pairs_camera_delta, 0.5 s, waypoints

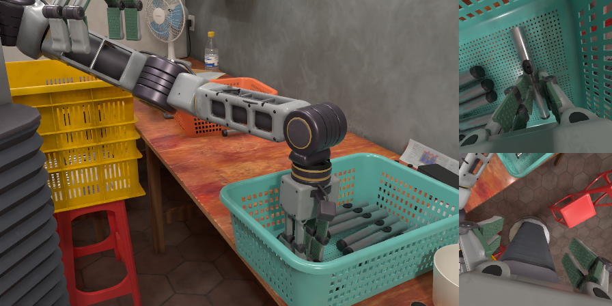R -180 -151 620, -1 92 38, -34 36 -87, 112. L 129 175 771, -1 92 38, -88 17 -44, 22. Camera 1199, 0 -92 -38

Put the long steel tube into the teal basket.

R: position x=+0 y=+0 z=+0 rotation rx=+0.0 ry=+0.0 rz=+0.1 | L: position x=+0 y=-5 z=-2 grip=+15
